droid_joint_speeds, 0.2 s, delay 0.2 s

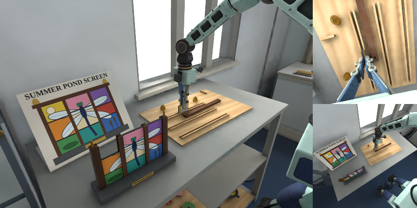R joints 31 57 29 83 -32 49 -71, 590 -122 58, -1 0 -100, -98 18 1, 6. Torso joints 380. Base. Camera 83 585 504, 62 -63 -46, -72 -69 -3

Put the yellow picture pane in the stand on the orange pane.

[0.00, -0.02, 0.01, 0.00, 0.01, 0.01, 0.00, 1.00, 0.000, 0.000, 0.000, 0.00]
